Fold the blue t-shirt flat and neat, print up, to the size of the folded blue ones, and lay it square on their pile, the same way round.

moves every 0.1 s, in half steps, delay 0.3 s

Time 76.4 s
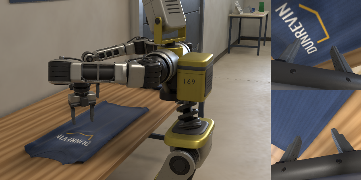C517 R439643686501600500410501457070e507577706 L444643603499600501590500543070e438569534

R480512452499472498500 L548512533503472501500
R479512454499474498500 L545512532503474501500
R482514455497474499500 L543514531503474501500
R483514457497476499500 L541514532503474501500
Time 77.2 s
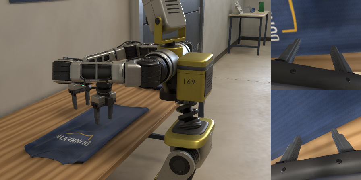C517 R431649666504600497435501424070e495581692 L465648618496600503565500576070e437574554

R486510469499482498500 L524510524502484499500
R490510472500484500500 L522510521501484502500
R491508475500488500500 L519510518501486502500
R492508482498490501500 L516508515502490499500
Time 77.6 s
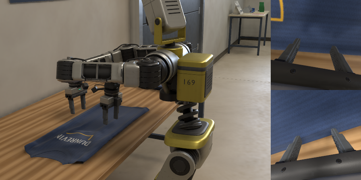C517 R428651658505600497448500415070e491583685 L472651624495600503552500585070e439576563

R495504489 L509504509502494499500
R498502495500498500500
hold
hold
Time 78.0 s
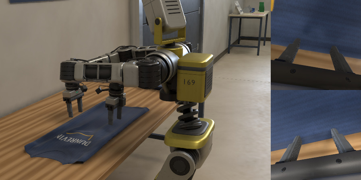C517 R426653652506600497457500410070e488585680 L476653628494600503543500590070e440578569

R501506502 L500506500
R501512502 L500512500499500498500
R501518502501500502500 L501518497497502497500
R500522500 L499522498
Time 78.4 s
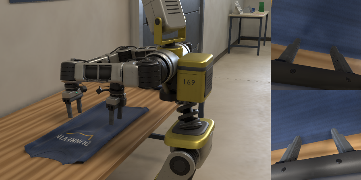C517 R425653652506600497458500409070e488585679 L476653628494600504542499591070e440578569

R500524500502500504500 L500524500499500498500
R500522500 L502524499499500498500
R501520502501500502500 L501520497499500498500
R501516502 L499514498499500498500
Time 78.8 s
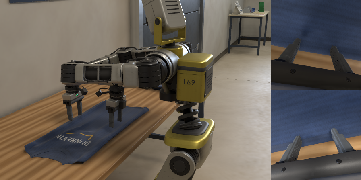C517 R426657652505600497458500409070e488587679 L476657628495600502543500590070e441581570

R500508500 L499508498
L500504500
hold
hold
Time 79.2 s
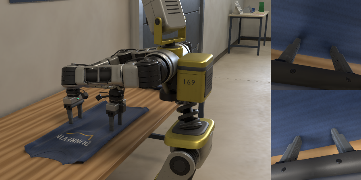C517 R426661652504600498458500409070e489589679 L476661628496600502543500590070e441583570

hold
R500504500
R500508500 L500502500
R500510500 L500504500
R500508500
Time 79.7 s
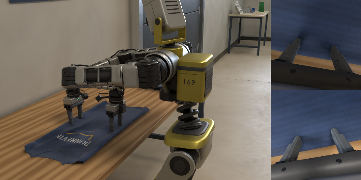C517 R426662652504600498458500409070e489589679 L476662628497600502543500590070e441584570

R500508500 L500502500
R500510500
R500510500 L498502501
R502510499 L498504501
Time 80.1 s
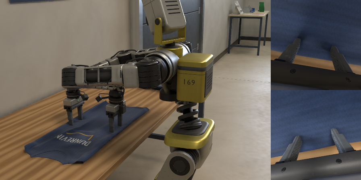C517 R426663652504600498458500409070e489590678 L477662628497600502543500590070e441584570

hold
hold
R500510500500500500500 L500502500
hold
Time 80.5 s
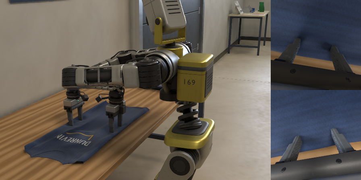C517 R426664652503600498458500409070e489590678 L476663628496600502543500590070e441584570

L500504500
R502508499
L498502501
L498502501
hold
L500504500
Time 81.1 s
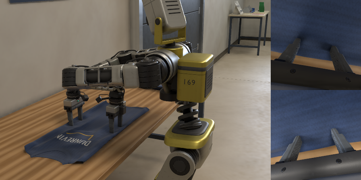C517 R426664652503600499458500409070e489590678 L477663628496600502543500590070e441585570

R500510500
hold
hold
hold
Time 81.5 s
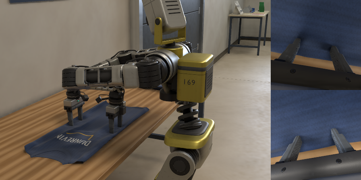C517 R426664652503600499457500409070e489590678 L476664628496600502543500590070e441585570

L500504500
hold
L498504501
hold
L500506500
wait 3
R502512499
hold
R500510500
R500510500499500498492 L498506501499500498490
L500504500499500498490
R502512499500500500500 L500506500500500500504
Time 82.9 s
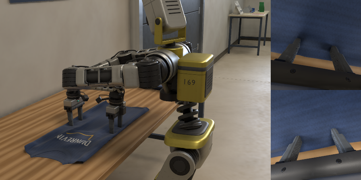C517 R426664652503600499457500409070e489590678 L477664628496600502543500590070e441585570

R502510499
R502510499500500500496 L497506499500500500492
hold
hold
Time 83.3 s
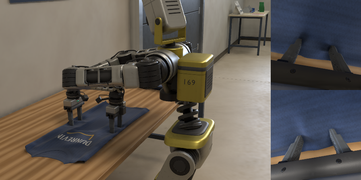C517 R425664652503600499458500409062e489590678 L477664628497600501543500590064e441585570

L500504500
R503512501499500498493 L500504500500500500496
hold
R503510501499500498495 L498506501500500500493
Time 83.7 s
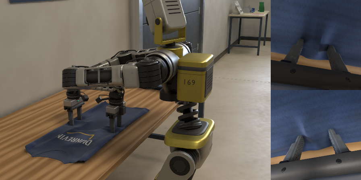C517 R425664652502600499457500410058e489590678 L477664628497600502543500590057e441585570

hold
R500510500499500498493 L499504498500500500495
hold
R502512499500500500495 L497506499499500498494
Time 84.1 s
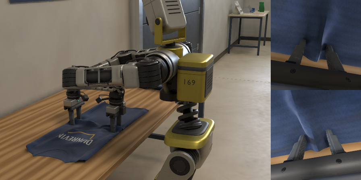C517 R425664652503600498457500409047e489590678 L477664628497600502543500590046e441585570

hold
R503510501499500498494 L498506501500500500495
hold
R502512499499500498494 L500506500498500501494
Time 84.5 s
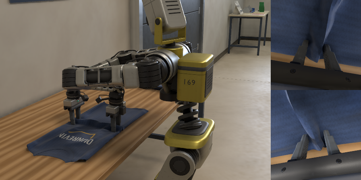C517 R425664652503600499457500409036e489590678 L477664628497600501543500590036e441585570

hold
R503512501502500499494 L499506498500500500494
hold
R501510502499500498494 L497506499500500500494
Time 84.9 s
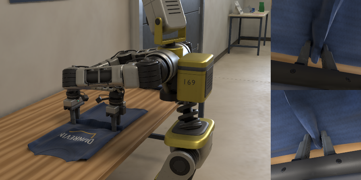C517 R425664652503600498458500409025e488590678 L477664628497600501543500590025e441585570

hold
R502512499 L497504499
hold
hold
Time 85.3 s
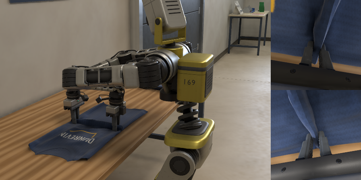C517 R425664652503600498458500409015e488590678 L477664628497600502543500590015e441585570

R503512501500500500493 L500506500500498500493
L500504500500498500493
hold
hold
L497506499499500498495
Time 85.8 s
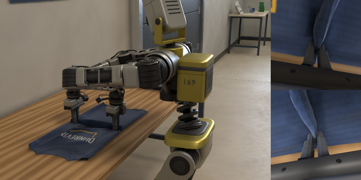C517 R425664652503600499458500409009e489590678 L477664628496600502542500591009e441585570

L497506499499500498495
hold
L500506500
hold
hold
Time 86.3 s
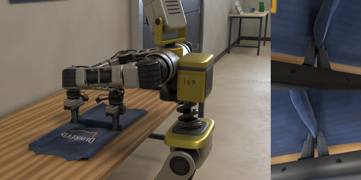C517 R425664652503600499458500409009e489590678 L476664628497600501542500591007e441585570

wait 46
R500502500 L500496500
R500492500 L500488500
R500482500 L499480498
R502474499 L502474499
R502468499 L502468499
R500466500 L500466500498502501500
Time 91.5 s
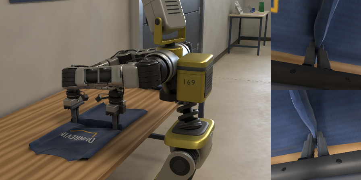C517 R425663652503600499458500409008e489589678 L477662628497600501542500591007e441585570

R500464500 L500464500
R500460500 L503462501500500500500
R500458500 L500458500
R499458498499500498500 L500458500
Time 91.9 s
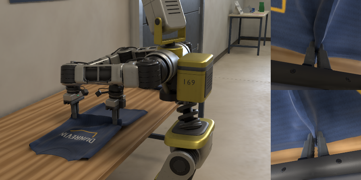C517 R426657652503600498458500409008e489586680 L477656627497600501543500590007e440581569

R501456497 L502458499
R502456499 L502456499
R500456500 L500454500
R500456500 L500454500
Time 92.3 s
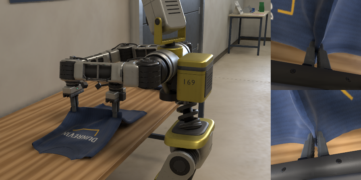C517 R426647652504600498458500409008e489581682 L477646628497600501543500590007e440576568

R499456498 L502456499
R500456500502500499500 L502458499e500472496
R500458500 L500460500e501472497
R502460499 L500460500e504472498
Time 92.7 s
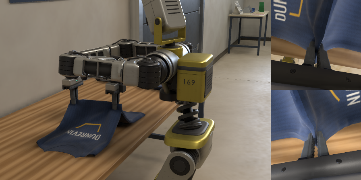C517 R426637651504600498458500409008e489576683 L477636627497600501543500590007e440571567

R502464499 L502462499e504476498
R500466500 L502466499e500486496
R498466501 L500468500e501486497
R502472499 L500472500
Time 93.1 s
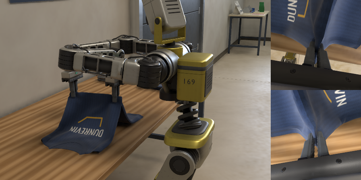C517 R426628651504600499458501409008e489571682 L477627627497600501543500590007e440565567

R502474499 L500474500
R500478500 L500480500
R499488498 L500488500
hold
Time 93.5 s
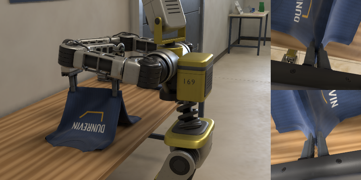C517 R426622651504600499458501409008e489568682 L477621627497600501543500590007e441561566

hold
hold
hold
hold
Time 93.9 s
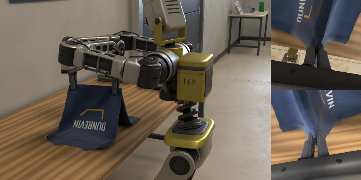C517 R426619651504600499458501409008e489567682 L477618627497600501543500590007e441560566

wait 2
R501490502 L500492500501498502500
R503478501 L500484500
R502470499499500503500 L500476500
R502470499 L500472500
R500468500 L502466499
R500464500 L502462499
